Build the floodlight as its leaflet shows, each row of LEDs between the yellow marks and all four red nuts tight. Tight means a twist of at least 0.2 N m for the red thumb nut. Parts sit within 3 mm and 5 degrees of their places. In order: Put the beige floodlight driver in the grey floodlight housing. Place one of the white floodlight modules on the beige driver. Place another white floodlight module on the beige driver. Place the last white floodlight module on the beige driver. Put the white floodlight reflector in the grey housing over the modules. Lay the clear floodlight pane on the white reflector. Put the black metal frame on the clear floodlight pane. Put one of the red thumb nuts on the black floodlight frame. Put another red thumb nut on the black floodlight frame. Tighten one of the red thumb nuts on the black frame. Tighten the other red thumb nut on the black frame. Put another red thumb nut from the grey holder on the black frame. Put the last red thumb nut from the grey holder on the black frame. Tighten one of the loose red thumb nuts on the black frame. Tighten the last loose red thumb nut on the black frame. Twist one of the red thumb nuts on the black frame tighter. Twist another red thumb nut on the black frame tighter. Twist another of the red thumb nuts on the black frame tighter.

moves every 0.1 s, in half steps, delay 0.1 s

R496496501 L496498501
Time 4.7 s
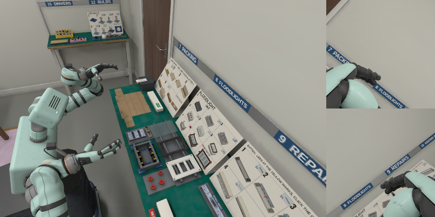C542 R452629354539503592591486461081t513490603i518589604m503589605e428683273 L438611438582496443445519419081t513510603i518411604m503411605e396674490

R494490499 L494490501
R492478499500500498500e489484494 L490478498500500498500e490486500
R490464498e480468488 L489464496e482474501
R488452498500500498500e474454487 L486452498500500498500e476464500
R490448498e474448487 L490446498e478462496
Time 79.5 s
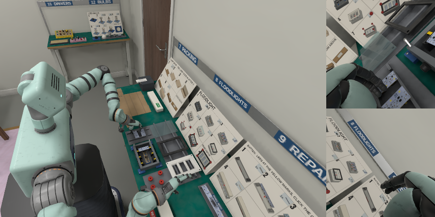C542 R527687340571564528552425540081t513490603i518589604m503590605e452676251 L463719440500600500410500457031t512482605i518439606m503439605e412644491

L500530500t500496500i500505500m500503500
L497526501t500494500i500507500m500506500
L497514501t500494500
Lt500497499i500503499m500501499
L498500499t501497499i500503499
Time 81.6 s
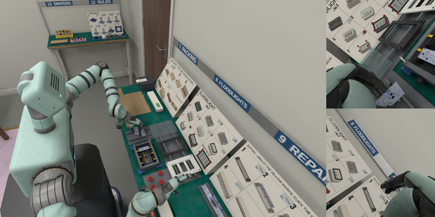C542 R527687340571564528552425540081t513490603i518589604m503590605e452676251 L466711434500600500402500480023t513479604i518444606m503443605e411637491

L511498470498536499500
L512496472498536499500
L512496472497536501500
L512496470497534501500e514490493
L514496471498534499500t499497499e521486487
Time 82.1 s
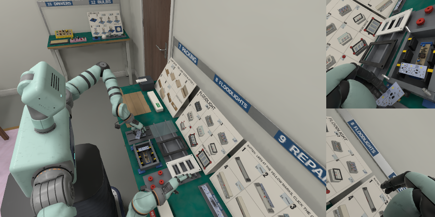C542 R527687340571564528552425540081t513490603i518589604m503590605e452676251 L470711426498600499401499515023t513479604i518444606m503443605e414636489

L512498470498536499500e521488487
L512498470497536501500e521490487
L512498472499534502500e524490484
L512496472499534502500
L510496472497536501500
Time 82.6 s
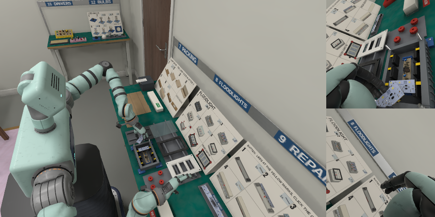C542 R527687340571564528552425540081t513490603i518589604m503590605e452676251 L474711418497600499412498548023t512479604i518444606m503443605e420633485

L512496470498536499500
L512498472500534500500
L510498472499536502500
L512496472497536501500
L514496471498534499500t501497500i500502499
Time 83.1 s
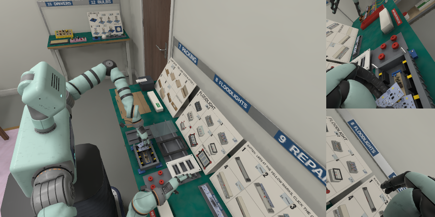C542 R527687340571564528552425540081t513490603i518589604m503590605e452676251 L478711409496600499434498575023t512479604i518444606m503443605e429626476

L512498470500534500500
L510500472500536500500
L508508475498534499500
L504530484498520499500
L500546494498508499500e513542490
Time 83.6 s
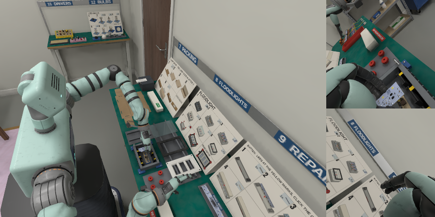C542 R527687340571564528553425540081t513490603i518589604m503590605e452676251 L482713402495600499460499592023t512479604i518444605m503443605e434637473

L498532499
hold
hold
hold
hold
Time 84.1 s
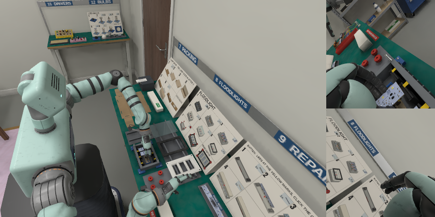C542 R527687340571564529552425540081t513490603i518589604m503590605e452676251 L482719401495600499462499592023t512479604i518444605m503443605e435640473

L497504501504498495500
L496512500506496492500
L494516500
L494516500
L497510501
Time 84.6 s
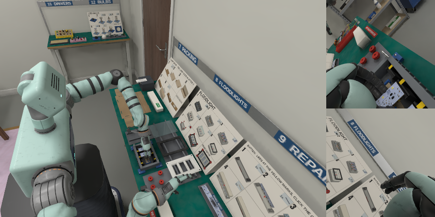C542 R527687340571564529552425540081t513490603i518589604m503590605e452676251 L481722401499600501460498592023t512479604i518444605m503443605e436639471

hold
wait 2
Lt501498500i500501500
Lt500499500i500500501
Lt500501500i500499500m500499500
Lt500502500i500498500m500498500
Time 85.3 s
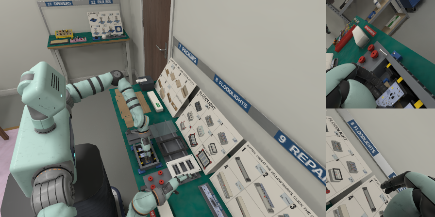C542 R527687340571564529552425540081t513490603i518589604m503590605e452676251 L482723401499600501460498592024t512479605i518443606m503443605e436639471

Lt500503500i500498499m500497500
Lt500502500m500498500
Li500498500
hold
L496496500
Li500499500
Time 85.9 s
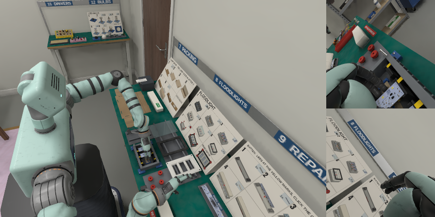C542 R527687340571564529552425540081t513490603i518589604m503590605e452676251 L482723401499600501460498592029t512482605i518441605m503440605e436639471

L497486501
L497470501
L497454501
L498440499
L496446500
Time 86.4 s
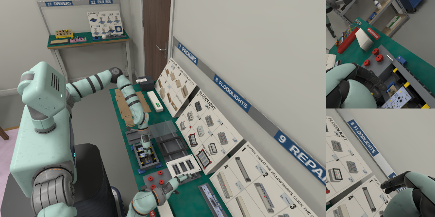C542 R527687340571564529552425540081t513490603i518589604m503590605e452676251 L482714401499600502460498592029t512482605i518440605m503440605e435633472

L496474500
hold
hold
hold
L497496501i500498501
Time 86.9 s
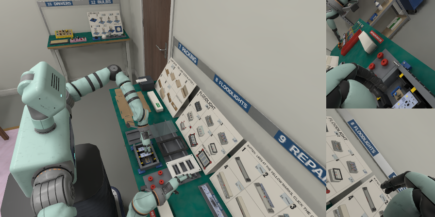C542 R527687340571564529552425540081t513490603i518589604m503590605e452676251 L481711401499600501460498592029t512482605i518440605m503440605e434632473

Lt501507501i499491502m500507497
Lt500517501i497481501m501520481
Lt500525499i495476498m502521468
Lt500523498i495480497m502515466
Li497488497m501506478
Lm500502487
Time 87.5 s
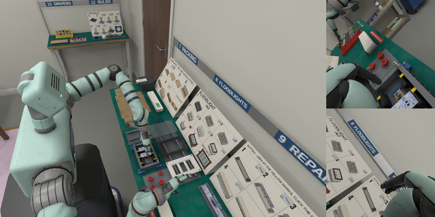C542 R527687340571564529552425540081t513490603i518589604m503590605e452676251 L482710402499600501460498592056t512506604i513414605m505462572e434632473

hold
Lm500500496
L497496503500504500500t500499500i500499500
L495490511500512500500
L493486521500522500500t500497501i500501500
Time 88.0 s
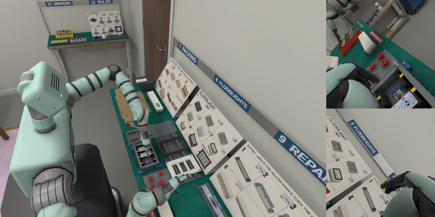C542 R527687340571564529552425540081t513490603i518589604m503590605e452676251 L481710402499600502463498593059t513509603i513413604m505464563e433633474

L492490529498530499500
L492496534498534499500t500496501i500503501
L491498533500536500500t500495501i500505501
L491498533500536500500t500498500i500503500e496520505
L491498533499536502500t500499500i500502500
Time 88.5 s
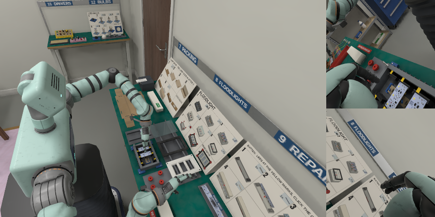C542 R527687340571564529552425540081t513490603i518589604m503590605e452676251 L480709410500600501493499600052t513504605i513417606m505464562e429641479

L492498534499536502500t500498500i500502500m500500499
L492498534500536500500t500497500i500504500m500499500
L491498533500534500500t500496500i500506500m500499500
L491498533500534500500t500496500i500505500m500500501
L491498533500536500500t500496500i500505500
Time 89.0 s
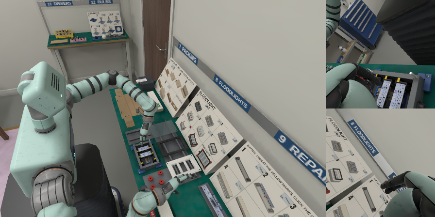C542 R527687340571564529552425540081t513490603i518589604m503590605e452676251 L478709420500600500527500596046t513501605i513423605m505463562e429645479

L493496532502536501500t500496500
L493496532502536501500t500496500i500505500e514496486
L491498533500536500500t500496500
L491498533500536500500i500505500
L491498533500534500500t500497500
